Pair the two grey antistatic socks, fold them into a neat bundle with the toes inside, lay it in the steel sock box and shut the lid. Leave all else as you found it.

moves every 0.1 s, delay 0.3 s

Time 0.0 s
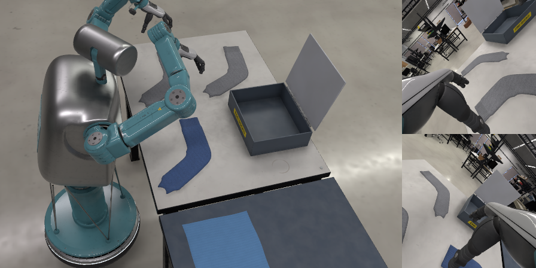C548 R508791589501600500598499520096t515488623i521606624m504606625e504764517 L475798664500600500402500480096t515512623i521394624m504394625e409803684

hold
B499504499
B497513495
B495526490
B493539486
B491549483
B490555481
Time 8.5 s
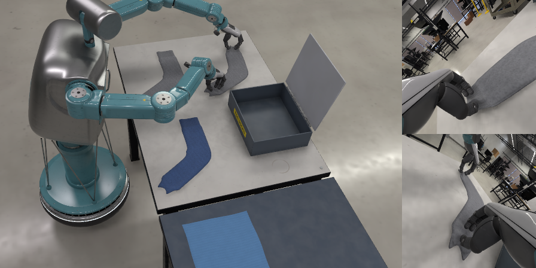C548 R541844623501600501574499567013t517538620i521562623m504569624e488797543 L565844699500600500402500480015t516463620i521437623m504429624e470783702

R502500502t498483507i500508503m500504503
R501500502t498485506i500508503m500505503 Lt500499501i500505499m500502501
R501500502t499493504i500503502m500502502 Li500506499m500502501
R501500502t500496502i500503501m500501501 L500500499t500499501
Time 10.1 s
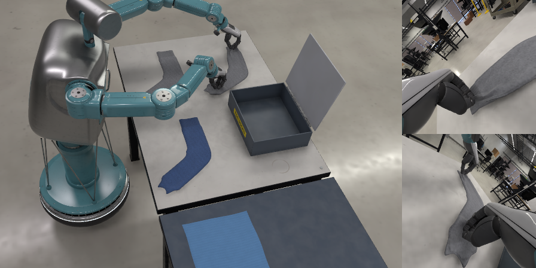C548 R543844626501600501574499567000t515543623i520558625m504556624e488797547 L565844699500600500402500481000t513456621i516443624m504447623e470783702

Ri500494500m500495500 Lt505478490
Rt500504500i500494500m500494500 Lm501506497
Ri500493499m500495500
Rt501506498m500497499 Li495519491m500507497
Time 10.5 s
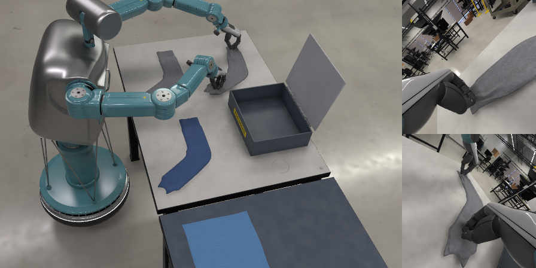C548 R543844626501600501574499567000t515544625i521555626m504552626e488797547 L565844699500600500402500480000t516456621i521444625m504447623e470783702

Rt502520493i498484494m501492496 Lt502479489
Rt504531486i497478490m501489494
Rt504534483i497476488m501488493 Lt502478489
hold
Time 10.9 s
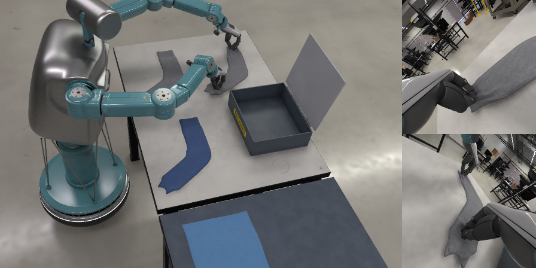C548 R543844626501600501574499567000t515543625i521552626m504549626e488797547 L565844699500600500402500480000t517455622i525445625m504447623e470783702

R501501500
Li495520491
hold
hold
Lt504478489i499522490m501506497
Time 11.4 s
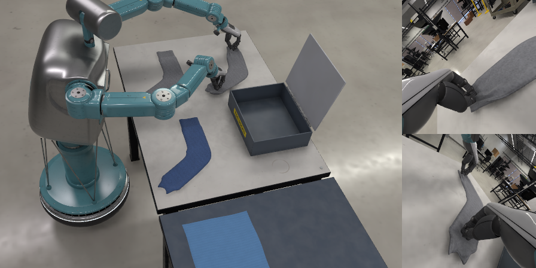C548 R544844626501600501574499567000t514547624i523550626m505546625e488797547 L565844699500600500402500480000t517454621i525445625m504448623e470783702

hold
Lm501507497
hold
hold
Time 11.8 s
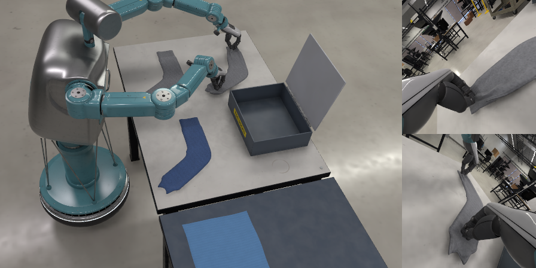C548 R544844626501600501574499567000t514547624i523550626m504546625e488797547 L565843699500600500402500480000t515454622i521444626m504448623e470783702

R500499500 L500499500
R500496500 L500496500
R500493500 L500493500
R500491500 L500491500
R500490500 L500491500
R501490500 L501491500
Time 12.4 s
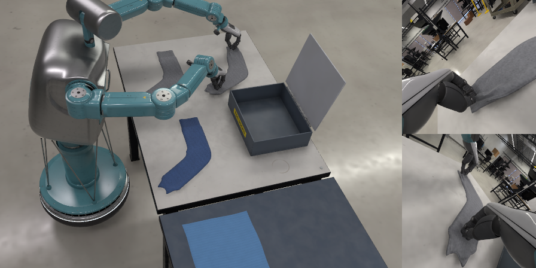C548 R544843626501600501574499567000t514547624i523550626m504546625e488797547 L565843699500600500402500480000t516454622i523445626m504447624e470782702

R500492500 L501492500
R500494500t501496500i499500500m500505501 L500494500
R500496499 L499497500
hold
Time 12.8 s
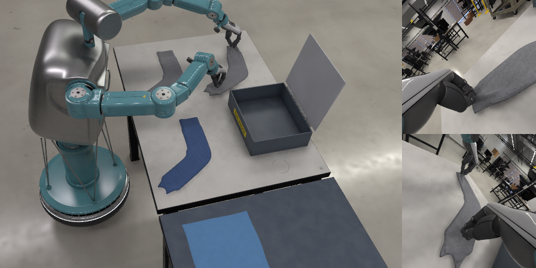C548 R544839625501600501574499567000t514547624i523550626m504546625e488795547 L565839699500600500402500480000t516454622i523445626m504447624e470781702

Rt500503499i499496498m500501500
Rt501515494i498489495m500496498
Rt502519492i498487494m500495497
Rt503522490i498485493m500494496
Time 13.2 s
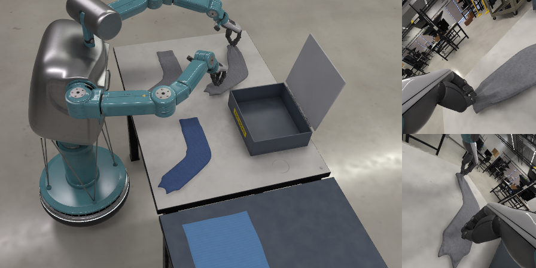C548 R544838625501600501574499567000t515543625i522552626m504549625e488794547 L565838699500600500402500480000t516454622i523445626m504447624e470780702

Rt504522490i498484493m501493496
Rt504523489i497483492m501493496
hold
Rt504521490i498483492
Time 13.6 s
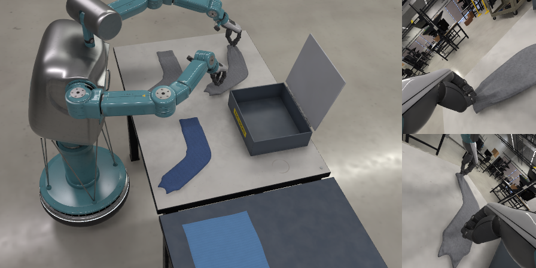C548 R544838625501600501574499567000t514546623i523550625m504549624e488794547 L565838699500600500402500480000t516454622i523445626m504447624e470780702

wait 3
Ri499483492
hold
hold
Ri498484493
Rt504520491
hold
Rt504518492i500484493m500494497
Rt504517492i501485493
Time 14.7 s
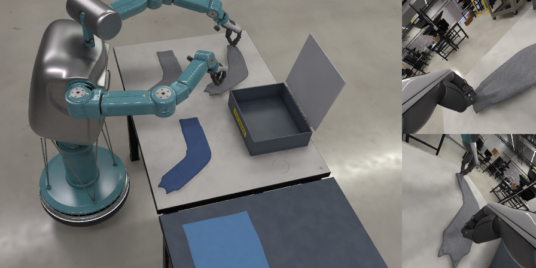C548 R544838625501600501574499567000t514547623i521551625m505549625e488794547 L565838699500600500402500480000t516454622i523445626m504447624e470780702

Rt504517493i501485494
Rt504518492i499486494
Rt503519491i496486493
Rt503515493i496489495m500495497
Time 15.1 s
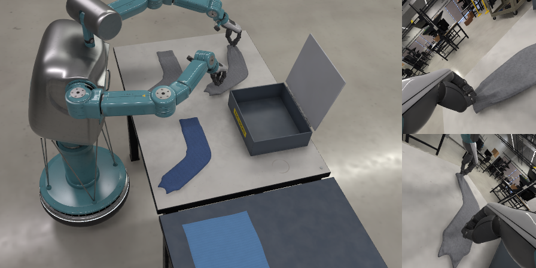C548 R544838625501600501574499567000t514547623i522550625m504549625e488794547 L565838699500600500402500480000t516454622i523445626m504447624e470780702

Ri496489495
Rt503517492i496488494m501494497
Rt503516493
Ri496487494m501494497
Rt503518491m500493496
hold
Rt504515493
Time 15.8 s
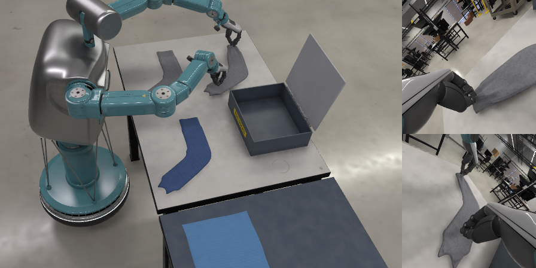C548 R544838625501600501574499567000t515549622i525547624m505549625e488794547 L565838699500600500402500480000t516454622i523445626m504447624e470780702

Rm501493496
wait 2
Rt505516492i499488494
hold
Ri498488494
Rt504518491i497488494m502492496
Rt504518491i496488494
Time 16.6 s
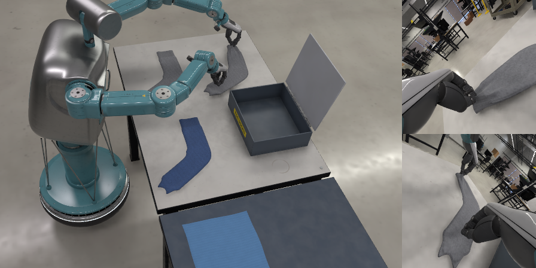C548 R544838625501600501574499567000t513550622i522547624m503550625e488794547 L565838699500600500402500480000t516454622i523445626m504447624e470780702

Rt504519491i496488494m501491496
Rt504520490i497486493
Rt504518491i497487494m500491496
Rt504511495i499491496m501493497
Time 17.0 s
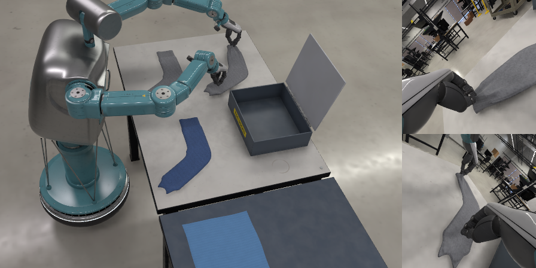C548 R544838625501600501574499567000t514551622i522547624m505551625e488794547 L565838699500600500402500480000t516454622i523445626m504447624e470780702

Rt503508496i498493497m502495497
Rt503505498i497496498m501496498
Rt503508496i497494497m501495497
Rt504514493i498489494m501493496
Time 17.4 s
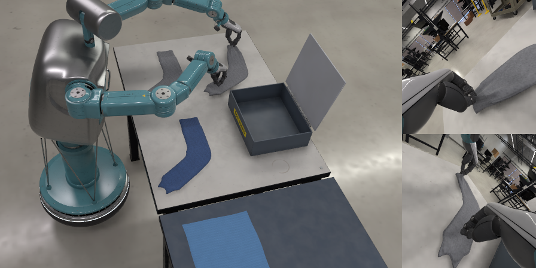C548 R544838625501600501574499567000t514551622i523546624m503550625e488794547 L565838699500600500402500480000t516454622i523445626m504447624e470780702

hold
Rt505518491i499486493m501491495
Rt506522488i499484492m501489494
hold
Rt506517492i499487494m503491496
Rt505513494i499490495m503493497
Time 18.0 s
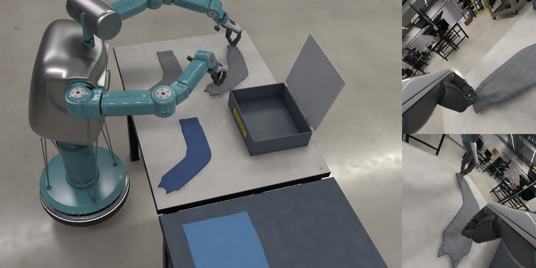C548 R544838625501600501574499567000t512551621i520547624m503551625e488794547 L565838699500600500402500480000t516454622i523445626m504447624e470780702

Ri499490495
hold
Rt506515493m501491495
hold
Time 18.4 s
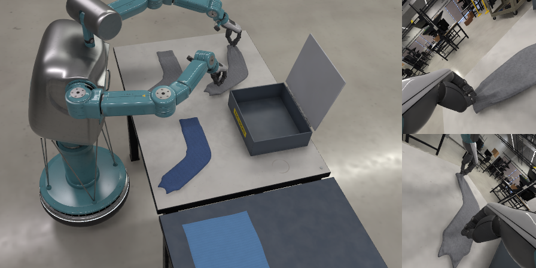C548 R544838625501600501574499567000t512551622i520546624m504552626e488794547 L565838699500600500402500480000t516454622i523445626m504447624e470780702

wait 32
R500500500500503500500t506511495i501491496m502492496
R500500500500505500500t505502499i501497499m502496498
R500499500500506500500t504487502i501510501m501504499
R499498499500507500500t502489503i499508502m501502500
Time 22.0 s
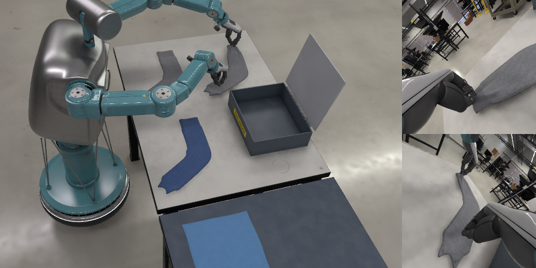C548 R544838625501600501574499567000t511551621i519546624m502552625e488794547 L565838699500600500402500480000t516454622i523445626m504447624e470780702

R499499499500509500500t502484503i501512502m501507500
R500499499500510500500t503487504i500509502m500504501
R499499499500510500500t503482504i501513502m500509501
R499499499500511499500t503490503i500507501m501502500
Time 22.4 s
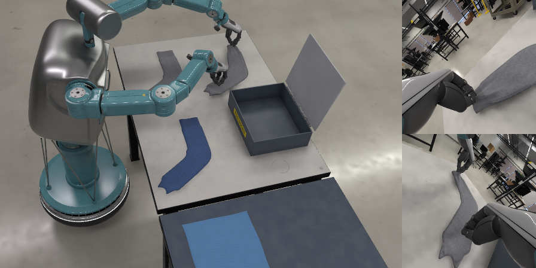C548 R543837625501600501579499561000t512550620i521548623m503553624e488793547 L565838699500600500402500480000t516454622i523445626m504447624e470780702

R499499499500512499500t501491501i500508501m501506500
R499499499500512500500t500497500i499502500m501501500
R499499499500513500500t500493500i500507500m500507500
R498500499500513500500t500499500i500501500m500501500
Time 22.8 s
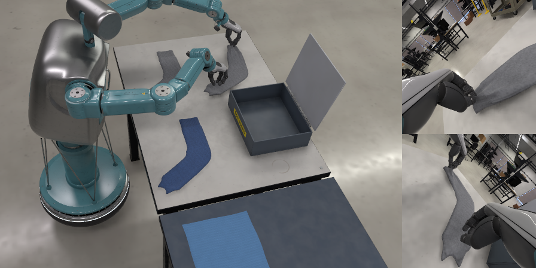C548 R543837625501600501588499548010t515535624i522559625m503560626e488791548 L565838699500600500402500480000t516454622i523445626m504447624e470780702

R498500500500513500500t500494500i500506500m500506500
R499499499500514500500t500498500i500502500m500502500
R499499499500515500500t500493500i500507500m500507500
R499500499500516500500t500498500i500501500m500501500
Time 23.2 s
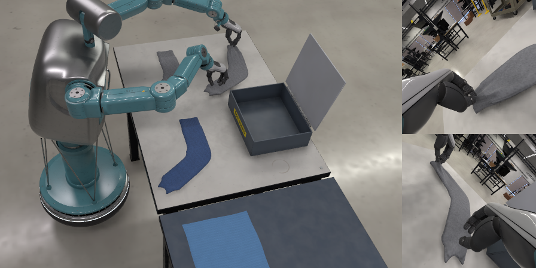C548 R543837624502600501595498531020t515529624i521565625m504565625e488790550 L565838699500600500402500480000t516454622i523445626m504447624e470780702

R498500499500517499500t500494500i500506500m500506500
R498500499499518499500t500498500i500501500m500501500
R499501498499518500500t500493500i500507500m500507500
R498502499500518500500t500498500i500501500m500501500
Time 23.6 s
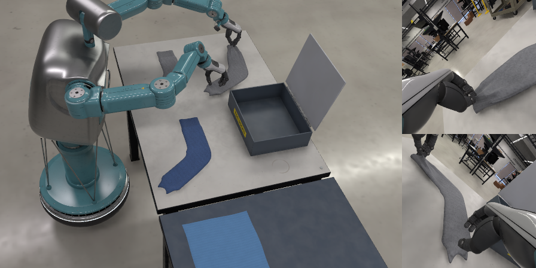C548 R542837624502600501600498510030t515525624i521569626m504569625e487789554 L565838699500600500402500480000t516454622i523445626m504447624e470780702

R498502499500518500500t501493500i500506500m500506500
R499502499500518500500t501499500i500501500m500501500
R499502499500518500500t500493500i500507500m500507500
R498503499499518500500t500499500i500501500m500501500
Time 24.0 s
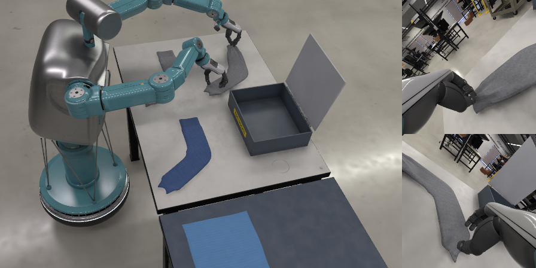C548 R542837623502600500599498483039t515520624i521574626m504574626e486788560 L565838699500600500402500480000t516454622i523445626m504447624e470780702

R498503500499518500500t500493500i500506500m500506500
R499503500500516499500t500499500i500501500m500501500
R500503500500512499500t500493500i500507500m500507500
R500503500500507500500t500490500i500511500m500511500
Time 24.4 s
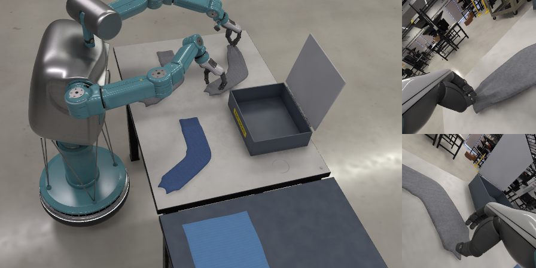C548 R541838623502600499591498458048t515515624i521579626m504579626e483789568 L565838699500600500402500480000t516454622i523445626m504447624e470780702

R500504500500503500500t500484500i500516500m500516500
R500505500t501485500i500517499m500517499
R500505500t500483498i500512499m500516499
R500506500
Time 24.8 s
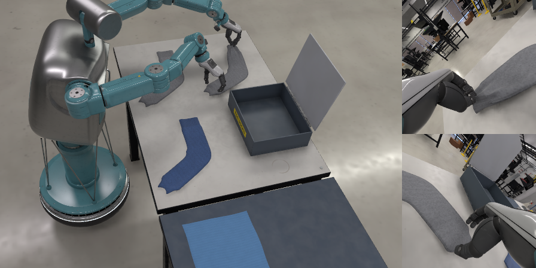C548 R541839623502600499582498442061t515509625i521585626m504585626e481790575 L565838699500600500402500480000t516454622i523445626m504447624e470780702

R501506500i500505499m500506500
R501506500i500504499
R500505500
R500505500
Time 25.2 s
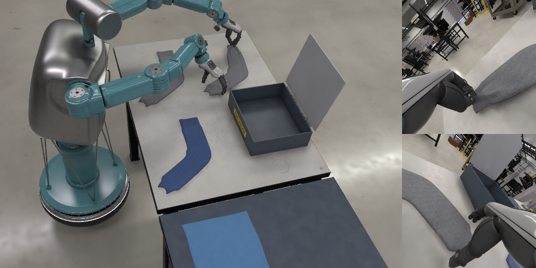C548 R541841623502600499581497442096t515490623i521602625m504604625e481791575 L565838699500600500402500480000t516454622i523445626m504447624e470780702

R500504500
R500504500
hold
hold
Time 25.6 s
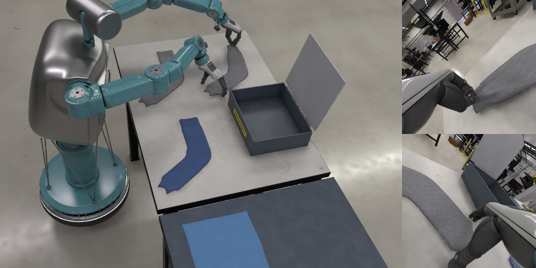C548 R541843623502600499581497442096t515488623i522606624m504607625e481792575 L565838699500600500402500480000t516454622i523445626m504447624e470780702

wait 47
R500500501t500503501i500497501m500497500
R501500502t500506501i500494501
R502500502499500499500m500495500
Rt500506501i500496501m500499500
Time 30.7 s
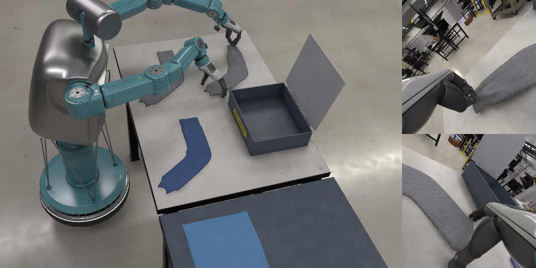C548 R541844623502600499581497442096t515488623i522606624m504607625e481793575 L565838699500600500402500480000t516454622i523445626m504447624e470780702

Rt500501500i500499500m500497500
hold
Rt500503500i500497500m500495500
Rt500504501i500498500m500499500
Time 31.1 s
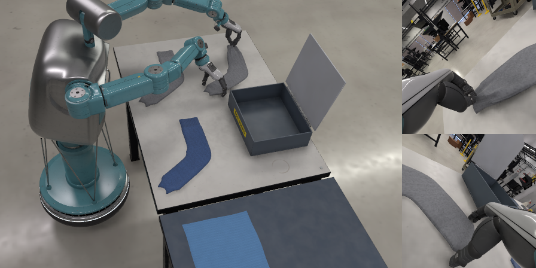C548 R541844623503600498581496442093t515493624i521600625m504602625e480793577 L565838699500600500402500480000t516454622i523445626m504447624e470780702

Rt500510502i500495501m500498501
Rt500502500i500499500m500498500
R501501500t500504500i500496500m500495500
hold
R500501500i500499500m500499500
Rt501510501i500496500m500498500
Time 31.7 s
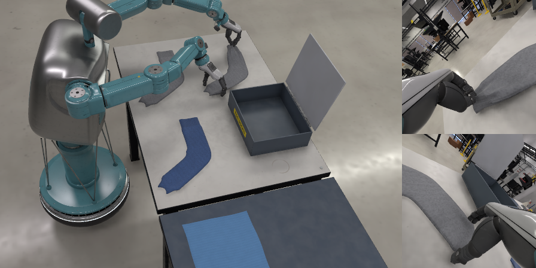C548 R541844623503600498581496442084t515498625i521595626m504598625e480793577 L565838699500600500402500480000t516454622i523445626m504447624e470780702

Rt501518501i500490501m500495500
Rt502529500i499483501m500491500
Rt502532497i499482499m500489499
Rt501523497m500491499 L501500500
Rt500514497i500490498m500488499
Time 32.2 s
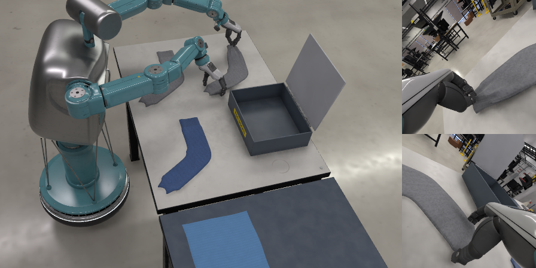C548 R541844623503600498581497442075t515501625i521590626m504594625e480793577 L565838699500600500402500480000t516454622i523445626m504447624e470780702

Rt499499500i501497499m500491500
Rt499495501i501500500
Rt499491502i500504501m500500501
Rt499486502i500509501m500505501
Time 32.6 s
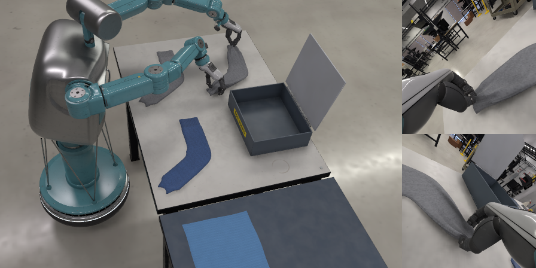C548 R542845623503600498581496442032t516529622i520572625m504581624e480793577 L565838699500600500402500480000t516454622i523445626m504447624e470780702

Rt499484502i500511501m500507501
Rt500484501i500509500m500506500
Rt500485500
Rt500486500
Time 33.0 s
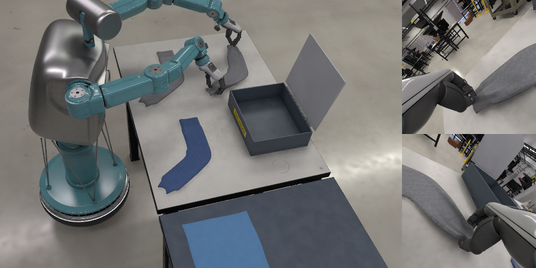C548 R542844623503600498581496442035t515526623i521574625m504577625e480793577 L565838699500600500402500480000t516454622i523445626m504447624e470780702

Rt500488500
hold
hold
Rt499500500i500497500m500497500
